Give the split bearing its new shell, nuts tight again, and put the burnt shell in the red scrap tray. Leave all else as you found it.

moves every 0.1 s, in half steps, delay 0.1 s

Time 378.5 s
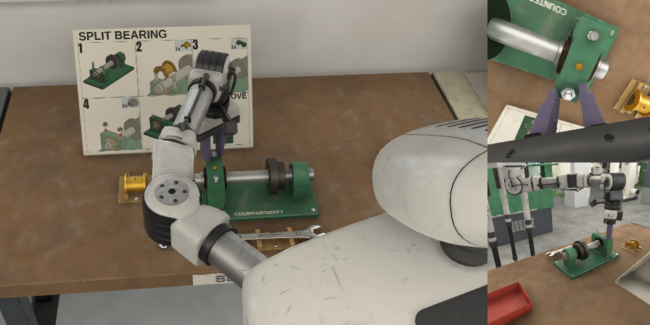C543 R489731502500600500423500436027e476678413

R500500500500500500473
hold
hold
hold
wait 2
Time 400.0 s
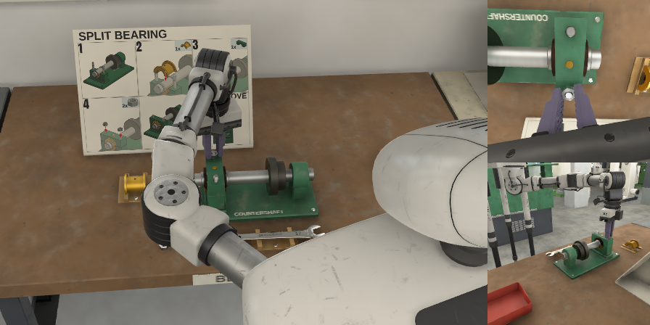C543 R490730502500600500410500457016e476678413

R500500500500384500500e500494500
R500502500500384500500
R498502499500384500500e500494500
R498502499500384500500
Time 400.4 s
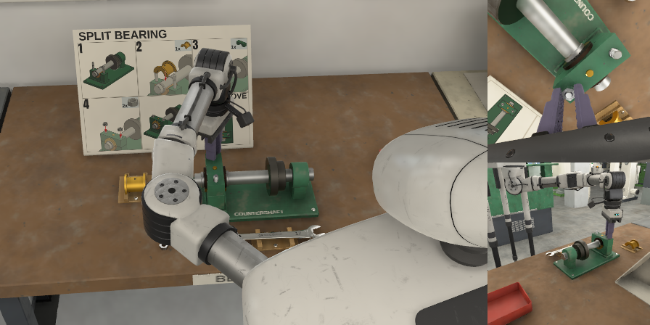C543 R490729502500600500468500405016e476677413

R498500499500384500500e501494498
R498500499500384500500
R498500499500384500500e500494500
R498500499500384500500
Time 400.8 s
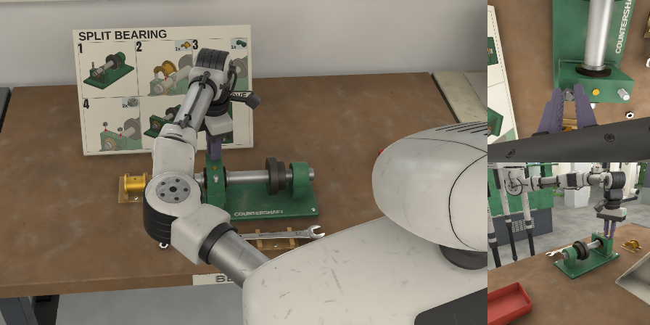C543 R490729502500600500554500416016e476676413

R498500499500384500500e500492500
R498500499500382500500
R500500500500382500500e501492503
R500500500500384500500
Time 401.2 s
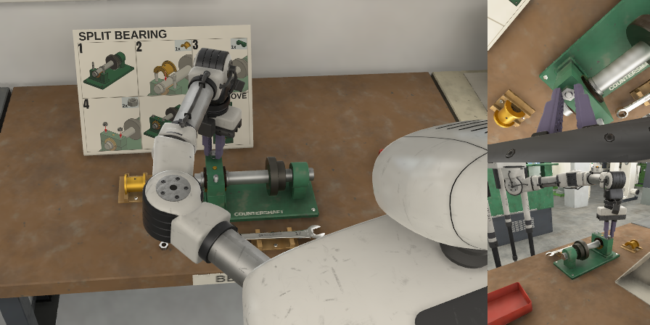C543 R490729502500600500598500482016e476675413

R500500500500384500500e502492501
R498500499500384500500
R498500499500384500500e501492503
R498500499500384500500
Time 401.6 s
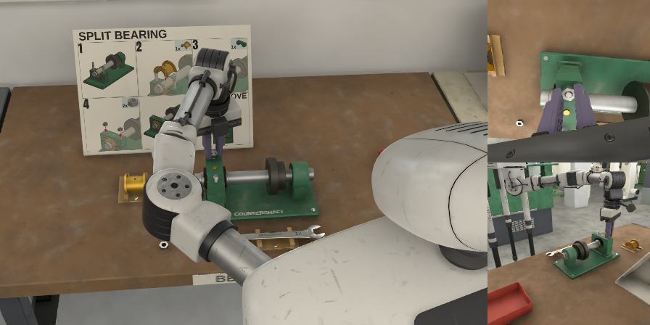C543 R490729502500600500581500558016e477674413

R500500500500384500500e502490501
R498500499500384500500
R498500499500384500500e502490501
R497500501500384500500
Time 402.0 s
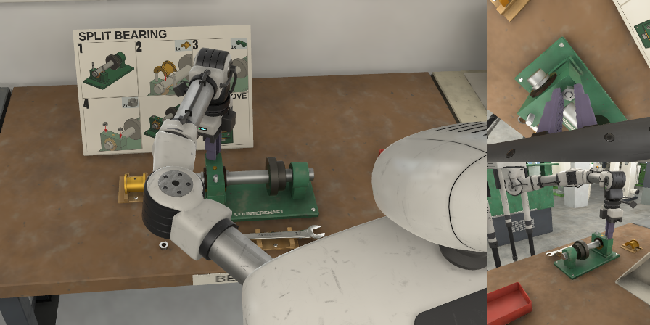C543 R490729502500600500525500597016e477673413

R497500501500384500500e502488501
R497502501500384500500
R497502501500408500515
R497502501500450500510
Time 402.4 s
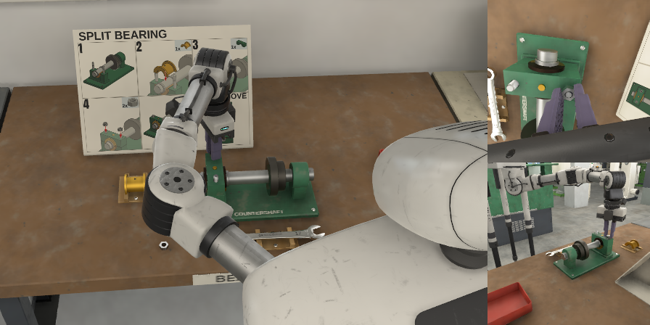C543 R490729502500600500440500580016e477671413

R497502501500484500500
hold
hold
hold
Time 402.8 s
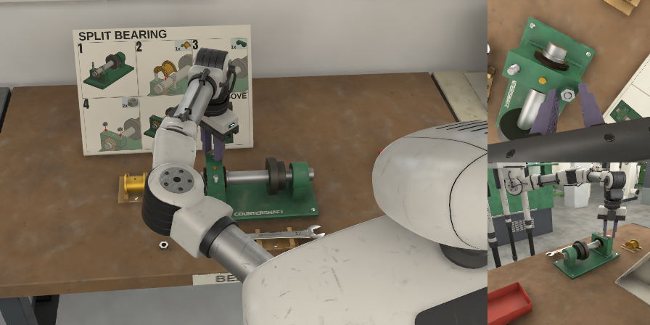C543 R489729502500600500429500571031e477671413

hold
hold
R500500500500524500500e500494500
R502500501500568500500
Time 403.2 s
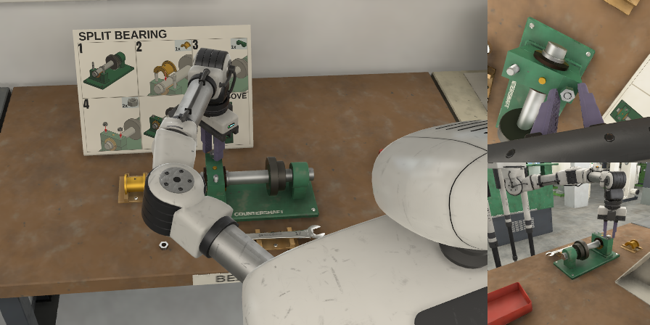C543 R489730502500600500433500575026e477671413

R503498499500602500500
R503502499500614500500e500508500
R498500499500616500500
R500500500500616500500
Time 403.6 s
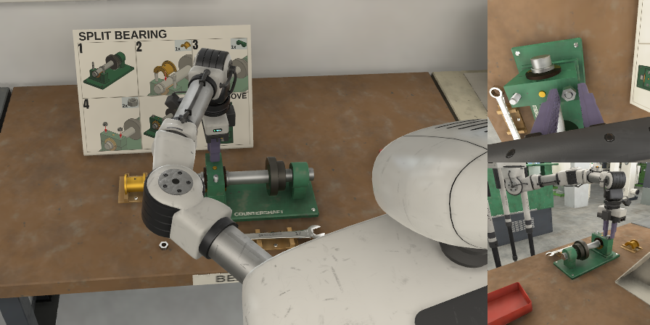C543 R489730502500600500501500600026e477672413

R500498500500616500500e499506502
R500500500500616500500
R500500500500616500500e500502500
R500502500500616500500
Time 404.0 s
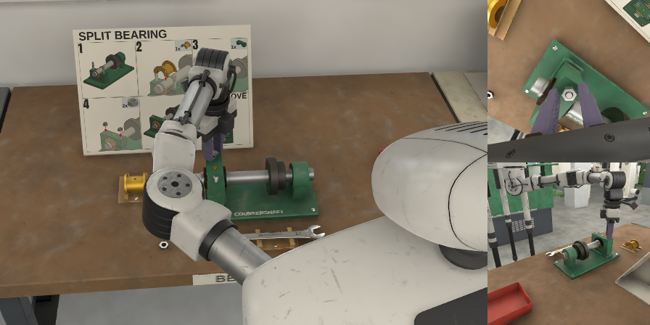C543 R489729502500600500573500568026e477674413

R500500500500616500500e500504500
R500500500500616500500
R500500500500616500500e499502502
R500500500500616500500
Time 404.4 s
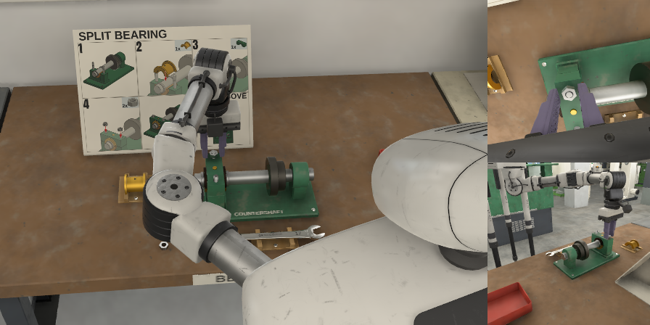C543 R489730502500600500600500495026e477675413

R499498502500616500500
R500502500500616500500e500504500
R500502500500616500500
R500500500502616501500
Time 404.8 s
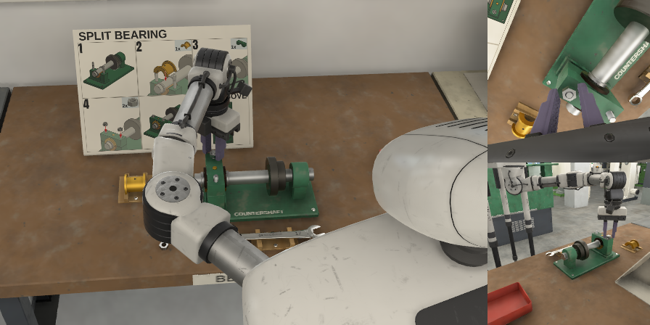C543 R489729502500600500565500424026e477676413

R500500500500616500500e500504500
R500498500500616500500
R500498500500616500500e500498500
R500500500500616500500
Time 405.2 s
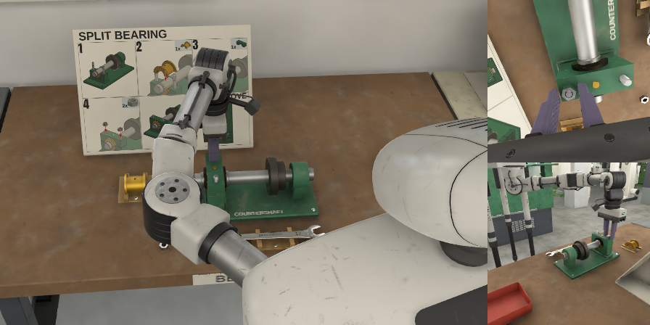C543 R489729502500600500501500400026e477677413

R500500500500616500500e500500500
R500500500500616500500
R500500500500618500500
R500500500500616500500e498502499
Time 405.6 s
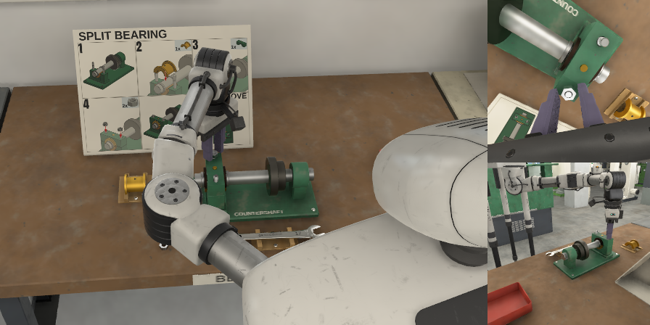C543 R489729502500600500429500430026e477677413

R500502500500592500500
R500500500500550500500
hold
hold
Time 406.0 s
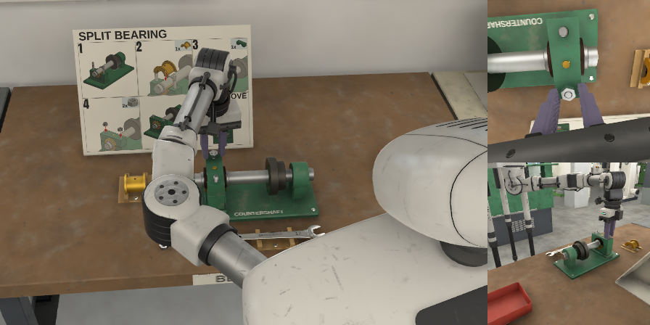C543 R489729502500600500403500476026e476678413

hold
R500500500500498500474
hold
hold
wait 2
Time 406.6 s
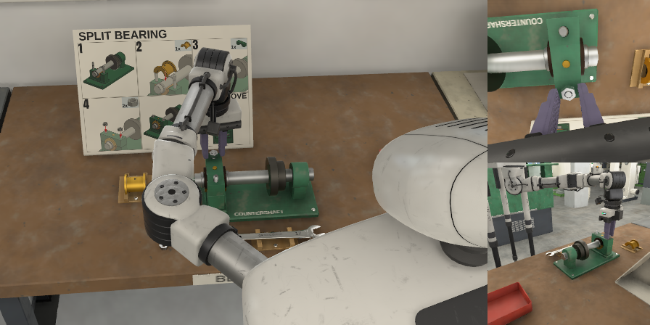C543 R490729502500600500403500475026e476678413

hold
hold
hold
R500500500500478500500
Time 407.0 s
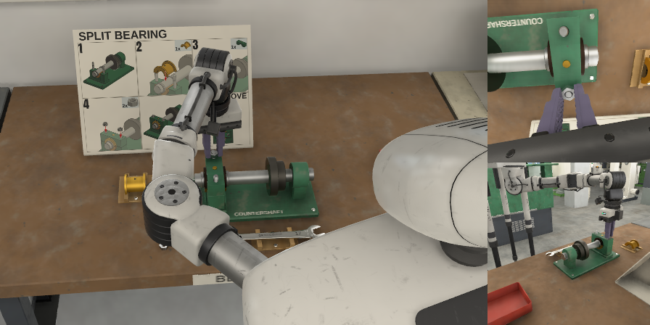C543 R490729502500600500403500475016e476678413

R500500500500436500500e499496497
R500500500500402500500
R500500500500388500500e499494497
R500500500500386500500
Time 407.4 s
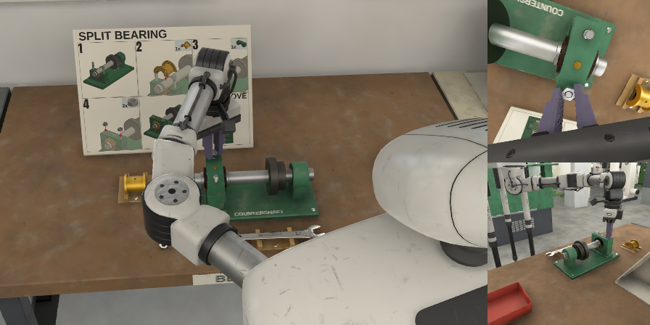C543 R490729502500600500432500427016e476678413

R500500500500386500500e499494497
R500500500500388500500
R500500500500388500500e501494498
R500500500500386500500
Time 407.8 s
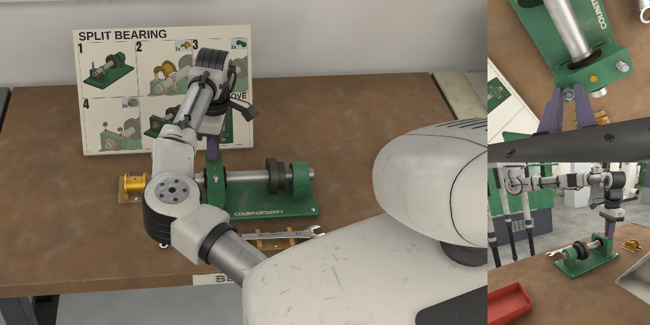C543 R489729502500600500494500400016e476677413

R500500500500386500500
R500500500500388500500e500494500
R500500500500388500500
R500500500500386500500e500490500
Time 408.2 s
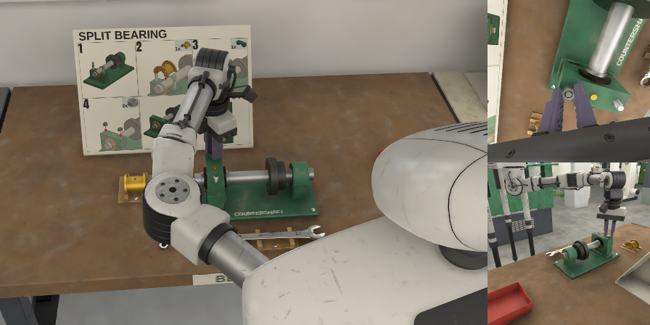C543 R489729502500600500566500425016e476677413

R500500500500386500500
R500500500500386500500
R499498502500386500500e502494501
R497498501500386500500
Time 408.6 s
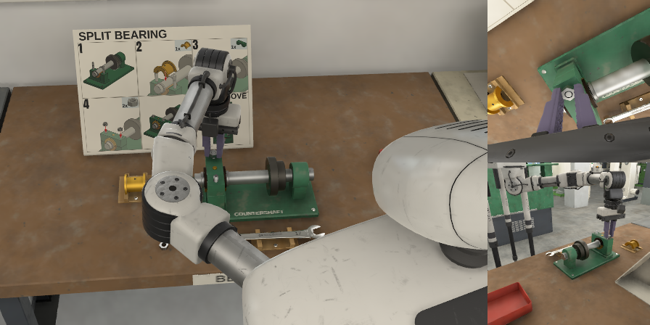C543 R490729502500600500600500504016e476675413

R498498499500388500500e501488503
R498498499500388500500
R498498499500386500500e501490503
R498498499500386500500
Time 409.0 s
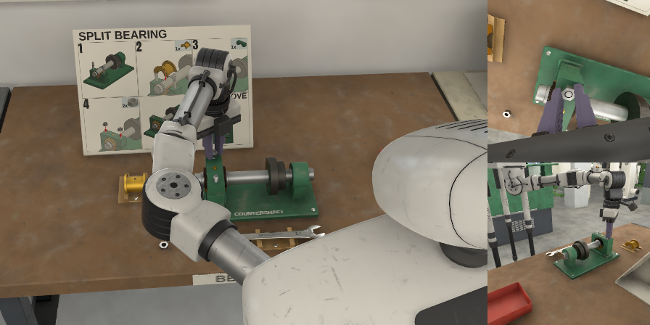C543 R490729502500600500568500573016e477674412

R498498499500386500500e502490501
R498500499500386500500
R497500501500386500500e502488501
R497500501500410500500
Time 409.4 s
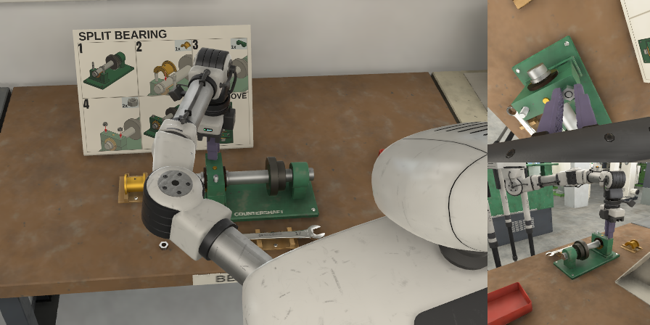C543 R490729502500600500496500600016e477672412

R498500499500452500500
R498500499
hold
hold
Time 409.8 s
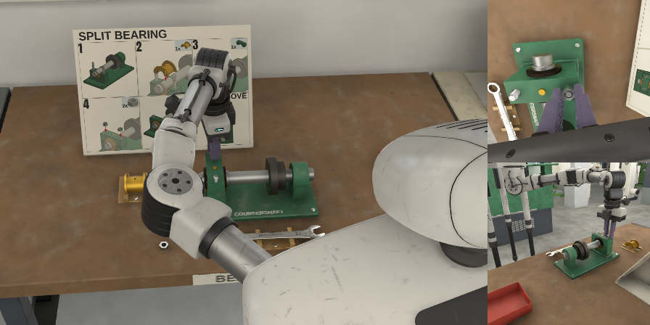C543 R490729502501600501475500597016e477672412

hold
R498498499
R498496499
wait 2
R499498502
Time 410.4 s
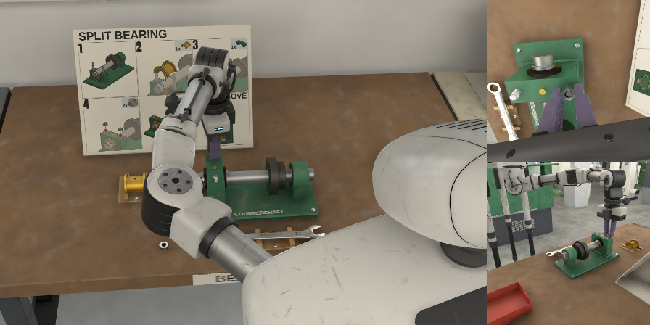C543 R489729502501600501475500597016e477671412

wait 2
R498500499
R498496499
R500492500
R500486500
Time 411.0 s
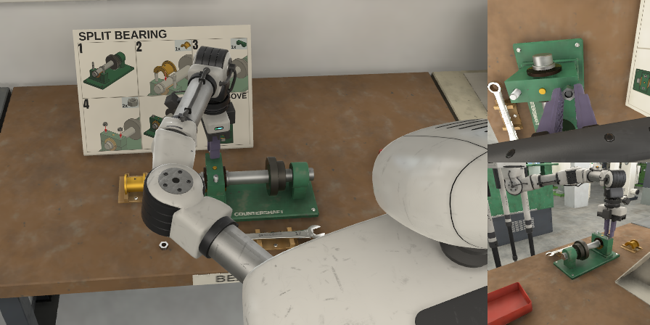C543 R489728502501600500475500597016e477671412

R500484500
R495484496
R487486487500502500500
R478488478
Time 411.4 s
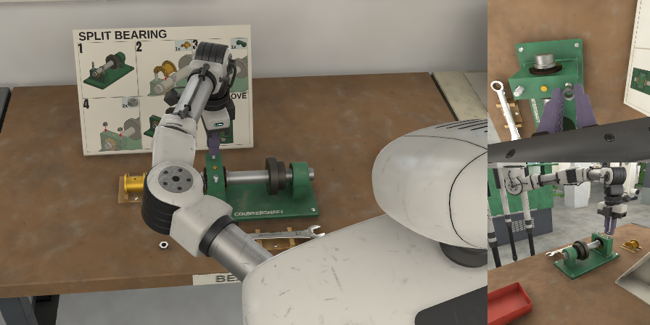C543 R489725502500600501475500597016e477670412

R470492469500504500500
R464498463498504499500e476492463
R458504453498504499500
R451510442
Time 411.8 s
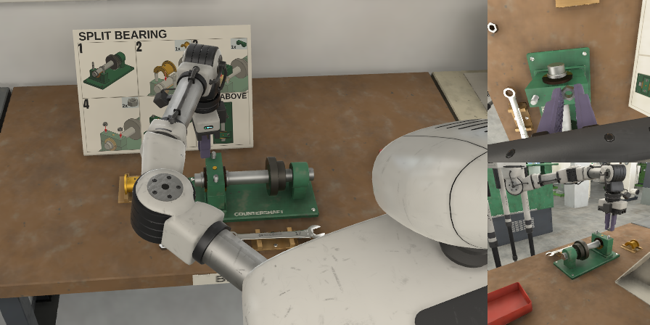C543 R483724495500600500478500597016e471669404

R442516433500504500500
R435522427e463506425
R431528421500504500500
R432534419498504499500
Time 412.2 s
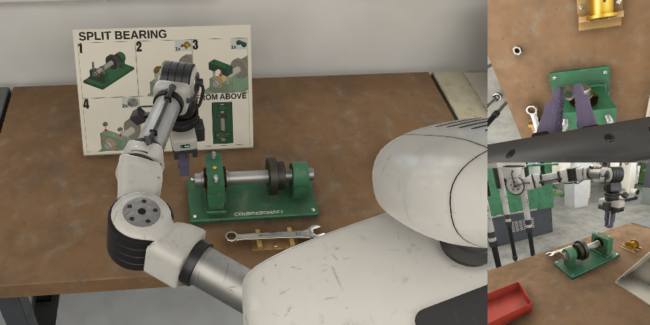C543 R471728482500600500480500598016e464670389

R435538420498504499500e473516422
R443542429500504500500
R451544438500506500500
R460550449
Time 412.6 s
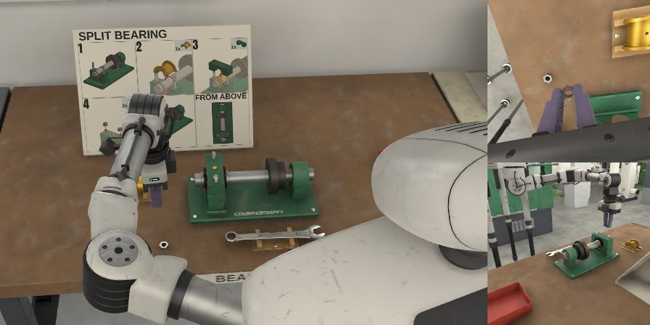C543 R458735467500600501483499599016e459674375

R466560455500504500500e490526459
R472564464499504502500
R478562472499504502500
R486552485500504500500
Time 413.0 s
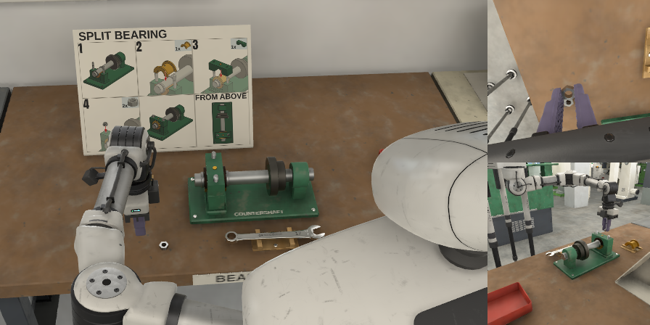C543 R452747458500600500486500599016e457680368

R492538491
R499526497500500500500
R500518500
R499514502
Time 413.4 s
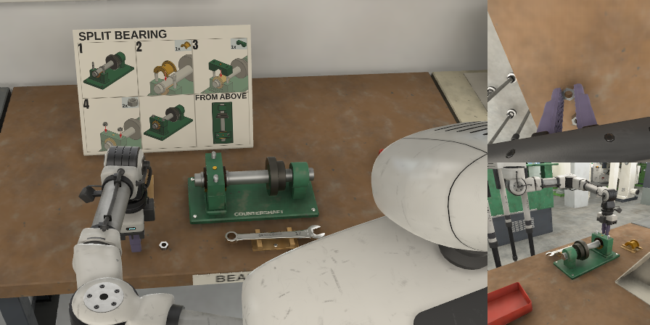C543 R450754456500600500487500599016e457683367

R499510502
hold
hold
hold
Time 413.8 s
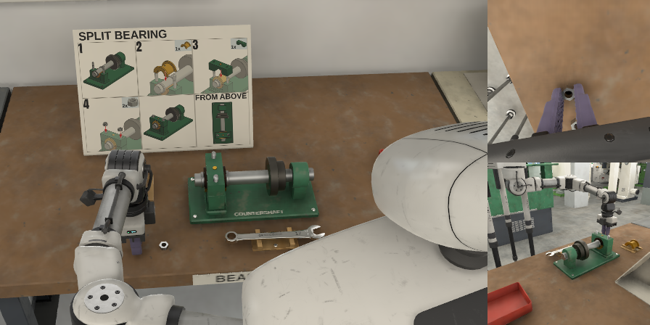C543 R450756457500600500487500599016e457685368

R500500500500500500515
R500500500500500500512
hold
hold
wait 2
